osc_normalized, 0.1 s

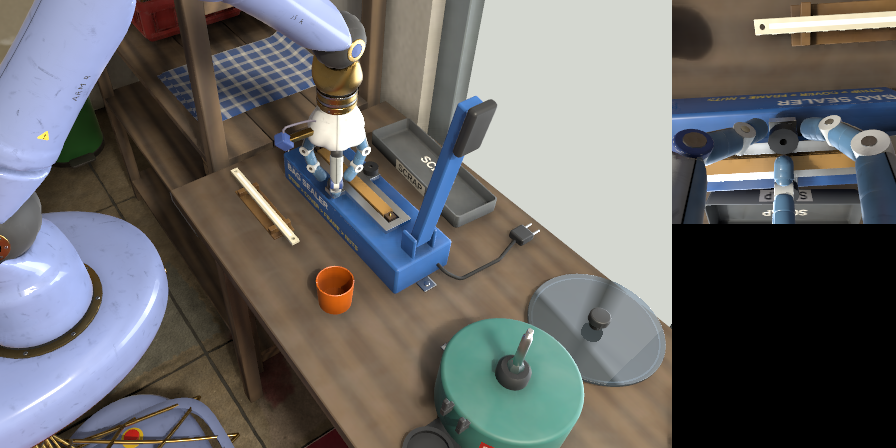R 528 -2 893, -1 2 -100, 55 83 1, 33, tips 0 -24 146, 22 12 147, -22 12 147. Base. Camera 112 -604 1562, 39 56 -73, 82 -57 0

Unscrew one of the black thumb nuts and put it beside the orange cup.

[-0.001, -0.005, 0.000, 0.000, 0.000, -0.366, 0.52, 0.000, 0.000, 0.000, 0.000, 0.000, 0.000, 0.000, 0.000, 0.000, 0.000, 0.000, 0.000]
